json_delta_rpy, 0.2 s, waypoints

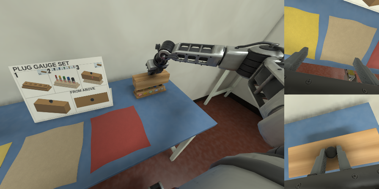R 603 -269 1023, 58 2 -82, 3 -100 0, 25. L 396 404 1088, 0 0 -100, 0 -100 0, 110. Base. Head -20 43. Camera 118 -28 1332, 69 -25 -68, -34 -94 0

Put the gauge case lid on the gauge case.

{"right": {"position": {"x": -2.8, "y": 1.0, "z": -20.0}, "rotation": {"roll": 0.1, "pitch": 0.0, "yaw": 0.1}, "grip": 0.00}, "left": {"position": {"x": 0.0, "y": 0.1, "z": 0.0}}, "head": {"pan": 0.2, "tilt": -0.1}}
